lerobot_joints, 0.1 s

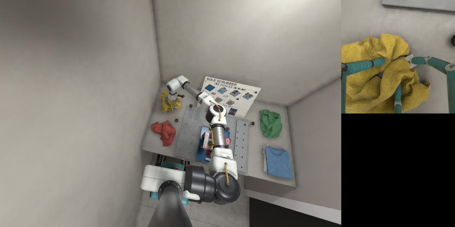R joints 75 4 -90 51 -102 79 79, 607 84 814, 0 0 -100, -86 52 0, 63, tips 0 -38 199, 33 19 200, -33 18 200. Torso joints 399. Base. Camera 50 6 1901, 40 7 -92, 16 -99 0
{"j1.pos": 74.7, "j2.pos": 4.0, "j3.pos": -89.6, "j4.pos": 50.7, "j5.pos": -102.4, "j6.pos": 79.1, "j7.pos": 79.0, "grip.pos": 36, "thumb_x.pos": 0.0, "thumb_y.pos": -37.5, "thumb_z.pos": 199.1, "index_x.pos": 33.2, "index_y.pos": 19.1, "index_z.pos": 199.5, "middle_x.pos": -32.6, "middle_y.pos": 18.3, "middle_z.pos": 200.0, "t1.pos": 399.3, "forward.pos": 0.0, "left.pos": 0.0, "turn_left.pos": 0.0}

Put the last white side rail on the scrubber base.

{"j1.pos": 74.7, "j2.pos": 3.9, "j3.pos": -89.6, "j4.pos": 50.7, "j5.pos": -102.4, "j6.pos": 79.1, "j7.pos": 79.0, "grip.pos": 30, "thumb_x.pos": 0.0, "thumb_y.pos": -32.5, "thumb_z.pos": 201.1, "index_x.pos": 33.2, "index_y.pos": 19.2, "index_z.pos": 199.5, "middle_x.pos": -22.6, "middle_y.pos": 13.3, "middle_z.pos": 200.0, "t1.pos": 399.3, "forward.pos": 0.0, "left.pos": -0.1, "turn_left.pos": 0.0}
